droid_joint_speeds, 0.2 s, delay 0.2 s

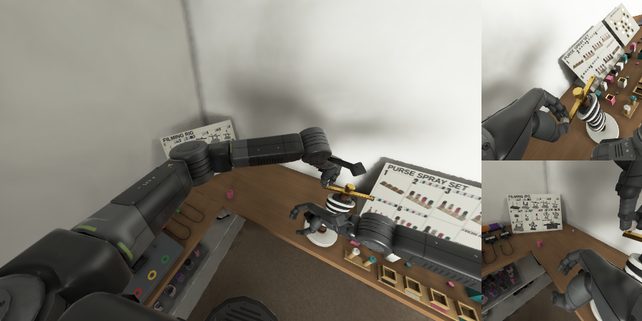R joints 71 59 -101 119 51 -24 70, 386 -96 962, -18 55 -82, 95 32 0, 41, tips 14 19 124, 24 75 125, 6 74 125, -10 41 66, -22 40 59. L joints 79 3 -79 80 56 -63 44, 499 -169 1078, -2 -13 -99, -79 61 -6, 7, tips 15 -35 125, 23 -57 125, 6 -58 125, -10 -43 56, -22 -42 51. Torso joints 399. Base. Head 15 42. Camera 74 19 1498, 72 20 -66, 26 -97 0

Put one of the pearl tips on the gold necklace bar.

[0.00, 0.00, 0.00, 0.00, 0.00, 0.00, 0.00, 0.57, 0.000, 0.000, 0.000, 0.000, 0.000, 0.000, 0.000, 0.000, 0.000, 0.000, 0.000, 0.000, 0.000, 0.000, 0.000, -0.01, -0.04, -0.01, -0.05, -0.02, 0.02, 0.00, 1.00, 0.000, 0.000, 0.000, 0.000, 0.000, 0.000, 0.000, 0.000, 0.000, 0.000, 0.000, 0.000, 0.000, 0.000, 0.000, 0.000, 0.000, 0.000, 0.00, 0.00, 0.00]
